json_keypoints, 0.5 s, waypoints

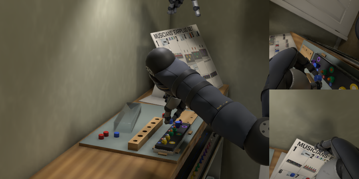R 550 46 344, 0 0 -100, 100 0 0, 96, tips 15 -12 123, 21 106 124, 4 106 125, -13 107 122, -28 104 102. L 353 351 76, 34 -7 -94, 6 100 -5, 4, tips 15 -32 124, 16 -58 125, 7 -45 64, -10 -43 56, -22 -42 51. Camera -274 1198 446, 65 -71 -27, -74 -68 3
{"right": {"points": [550.5, 46.4, 464.2, 492.4, 46.3, 344.3, 608.4, 46.3, 344.2], "thumb": [14.9, -12.0, 123.1], "index": [21.1, 105.6, 124.2], "middle": [3.9, 106.2, 125.3], "ring": [-12.6, 106.7, 121.6], "little": [-28.2, 104.3, 102.2]}, "left": {"points": [311.9, 359.6, 188.7, 353.7, 363.3, 75.6, 352.2, 339.3, 76.9], "thumb": [14.7, -32.2, 124.2], "index": [15.9, -57.6, 125.1], "middle": [6.6, -45.1, 63.5], "ring": [-9.8, -43.2, 56.4], "little": [-21.9, -41.8, 51.3]}}

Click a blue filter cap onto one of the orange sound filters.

{"right": {"points": [550.5, 46.5, 464.2, 492.5, 46.5, 344.2, 608.5, 46.5, 344.2]}, "left": {"points": [299.8, 365.7, 177.2, 341.0, 367.7, 64.0, 339.8, 347.7, 65.0], "thumb": [15.7, -36.7, 123.2], "index": [16.9, -54.1, 124.1], "middle": [6.6, -44.1, 67.0], "ring": [-9.8, -42.2, 58.9], "little": [-20.7, -40.6, 54.6]}}
